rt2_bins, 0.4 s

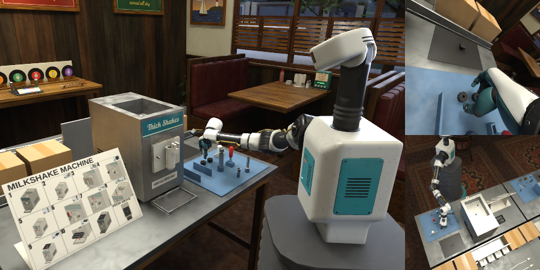R 375 -765 70, 0 0 -100, 35 -94 0, 29, tips 15 16 124, 15 77 125, 6 44 74, -10 40 66, -21 39 60. Base. Camera 346 708 759, 2 -93 -36, -100 -4 3

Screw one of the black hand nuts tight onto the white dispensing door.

0 128 127 120 128 128 128 177 128 128 128 128 128 128 128 128 128 128 128 128 128 128 128 128 128 128
